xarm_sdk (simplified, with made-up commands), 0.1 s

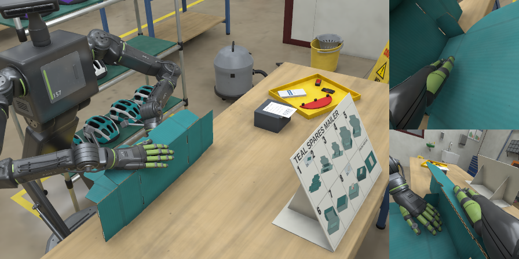R 496 -66 976, -16 45 -88, 63 73 26, 29, tips 56 104 75, 27 143 97, 4 153 102, -18 147 95, -40 123 85. L 424 61 831, 7 -5 -100, -71 70 -8, 30, tips 56 -104 74, 27 -144 97, 4 -153 102, -18 -145 98, -40 -123 85. Base. Camera 1268 -747 1768, -52 65 -55, 81 59 -7
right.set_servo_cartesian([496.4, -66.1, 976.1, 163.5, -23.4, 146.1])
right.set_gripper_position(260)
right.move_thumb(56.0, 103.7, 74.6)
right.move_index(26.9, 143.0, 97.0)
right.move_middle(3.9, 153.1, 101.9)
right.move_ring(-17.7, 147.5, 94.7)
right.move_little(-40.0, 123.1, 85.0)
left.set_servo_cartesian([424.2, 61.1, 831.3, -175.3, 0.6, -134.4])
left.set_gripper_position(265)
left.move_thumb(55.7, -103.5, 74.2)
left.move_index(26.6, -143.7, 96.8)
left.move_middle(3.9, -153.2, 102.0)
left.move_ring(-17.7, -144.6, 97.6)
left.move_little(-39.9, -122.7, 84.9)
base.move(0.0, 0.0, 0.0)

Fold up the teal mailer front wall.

right.set_servo_cartesian([503.6, -69.3, 967.1, 158.6, -17.2, 150.3])
right.move_thumb(55.0, 103.7, 74.6)
right.move_index(26.8, 143.4, 96.8)
right.move_middle(3.8, 153.7, 101.4)
right.move_ring(-17.8, 147.6, 94.7)
right.move_little(-40.1, 122.2, 85.0)
left.set_servo_cartesian([420.8, 64.6, 818.1, -180.0, 0.1, -134.2])
left.set_gripper_position(134)
left.move_thumb(55.7, -103.5, 74.1)
left.move_index(26.6, -143.6, 96.9)
left.move_middle(5.9, -134.1, 119.1)
left.move_ring(-17.6, -144.4, 97.8)
left.move_little(-39.5, -123.3, 85.5)
